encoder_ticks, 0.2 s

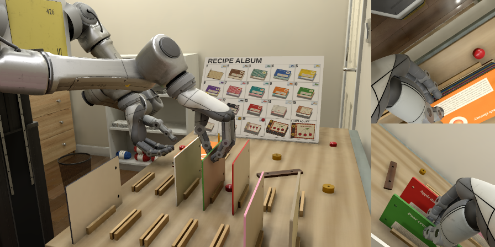R joints 60 49 -70 104 38 -68 70, 712 -159 953, 0 0 -100, 100 9 0, 0, tips 17 41 134, 25 57 135, 7 55 135, -11 53 132. L joints 34 15 -66 119 7 -107 -97, 533 -1 910, 93 3 -37, 37 7 93, 14, tips 16 -36 134, 25 -66 136, 6 -66 136, -11 -66 131. Torso joints 773. Base. Camera 912 -821 1198, -36 90 -25, 93 36 -4
2729,2604,1257,3233,2478,1279,2847,0,17,41,134,25,57,135,7,55,135,-11,53,132,2434,2217,1293,3405,2122,825,940,14,16,-36,134,25,-66,136,6,-66,136,-11,-66,131,773,0,0,2048

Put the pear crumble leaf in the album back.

2746,2612,1268,3249,2500,1259,2844,0,18,57,128,23,50,132,6,50,133,-11,50,130,2449,2226,1230,3426,2019,809,962,27,15,-29,134,25,-72,136,6,-72,136,-11,-73,131,773,0,0,2048
